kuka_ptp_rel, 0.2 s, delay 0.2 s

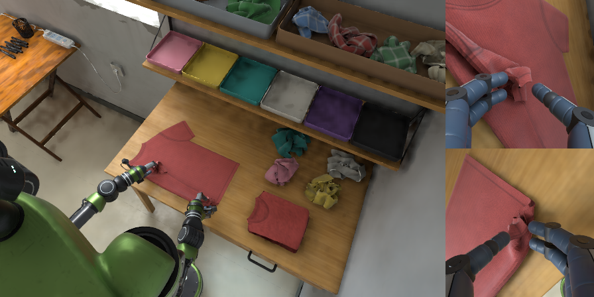R joints -13 -33 119 36 -18 119, 423 -139 817, 60 0 -80, -63 -61 -47, 22, tips 0 -20 146, 12 19 146, -12 19 147. L joints -5 -32 115 82 -14 75, 452 169 829, 71 -1 -71, 61 -50 61, 29, tips 0 24 146, 12 -23 147, -12 -23 147. Torso joints 617. Base. Camera 79 -384 2017, 45 22 -86, 46 -89 1

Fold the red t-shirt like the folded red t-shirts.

R: PTP_REL {A1 0.45, A2 0.91, A3 -1.56, A4 2.76, A5 0.14, A6 -2.92}
R: GRIP(22.1)
L: PTP_REL {A1 0.17, A2 0.97, A3 -1.66, A4 4.51, A5 -0.15, A6 -4.38}
L: GRIP(29.4)
